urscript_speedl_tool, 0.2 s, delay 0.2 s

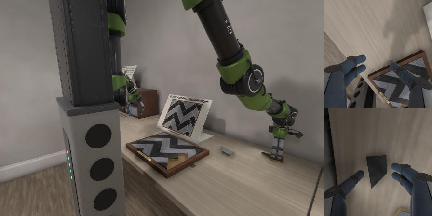R 577 393 709, -1 100 -3, -61 -3 -79, 59, tips 0 -39 146, 12 37 146, -12 38 147. L -190 265 1036, -3 100 -1, 100 3 7, 52, tips 0 35 145, 12 -34 146, -12 -34 146. Base. Camera 1235, 0 21 98, 100 1 0

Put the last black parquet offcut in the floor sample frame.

speedl(in_tool([0.000, 0.003, 0.034, 0.00, 0.00, 0.00]), a=5) # right
rq_move(135) # right
set_thumb([0.000, 0.000, 0.000]) # right
set_index([0.000, 0.000, 0.000]) # right
set_middle([0.000, 0.000, 0.000]) # right
speedl(in_tool([0.000, 0.000, 0.000, 0.00, 0.00, 0.00]), a=5) # left
rq_move(149) # left
set_thumb([0.000, 0.000, 0.000]) # left
set_index([0.000, 0.000, 0.000]) # left
set_middle([0.000, 0.000, 0.000]) # left
set_base([0.000, 0.000, 0.00])
